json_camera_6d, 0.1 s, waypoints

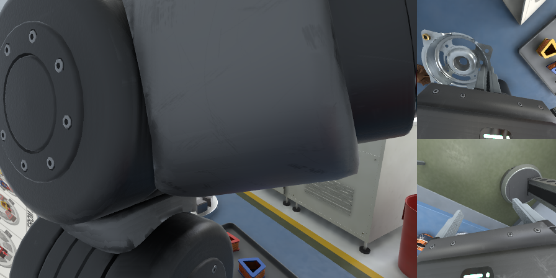R 262 -86 920, 1 96 28, 95 8 -29, 110. L -34 261 196, 1 95 30, 49 -26 83, 4. Base. Camera 390, -1 -95 -30
{"right": {"position": [0.262, -0.086, 0.920], "rotation": [0.297, -0.273, 0.915, 0.955, 0.077, -0.287], "gripper": 0.110}, "left": {"position": [-0.034, 0.261, 0.196], "rotation": [-0.870, -0.143, 0.473, 0.494, -0.262, 0.829], "gripper": 0.004}, "base": [0.000, 0.000, 0.000]}

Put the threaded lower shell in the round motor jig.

{"right": {"position": [0.266, -0.090, 0.922], "rotation": [0.296, -0.283, 0.912, 0.955, 0.076, -0.287], "gripper": 0.110}, "left": {"position": [0.005, 0.217, 0.199], "rotation": [-0.875, -0.138, 0.465, 0.485, -0.267, 0.833], "gripper": 0.000}, "base": [-0.001, 0.000, -0.001]}
